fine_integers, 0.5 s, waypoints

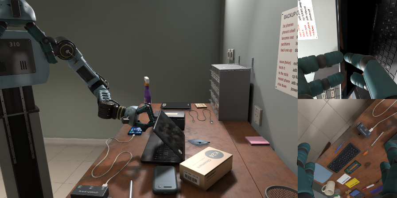R 550 18 410, 0 0 -100, 0 100 0, 112, tips 19 -66 131, 19 66 131, -19 66 131, -19 -66 131. L 474 468 128, 69 69 -23, -16 -17 -97, 0, tips 1 2 133, 19 -13 105, -19 -13 106, -19 13 106. Camera 1145 -33 416, -80 56 -22, 58 81 -4
55021,1805,40961,15,-31399,25,11170,1858,-6583,13116,1857,6567,13122,-1857,6567,13122,-1857,-6567,13122,47398,46839,12785,-17015,7046,-5578,0,101,227,13317,1857,-1274,10525,-1857,-1293,10564,-1857,1259,10567

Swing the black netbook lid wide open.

55074,1829,40954,13,-31406,13,11170,1858,-6583,13117,1857,6567,13123,-1857,6567,13123,-1857,-6567,13123,48432,47808,13999,-17235,7177,-5460,0,108,-182,13207,1857,-1339,10553,-1857,-1325,10518,-1857,1298,10630
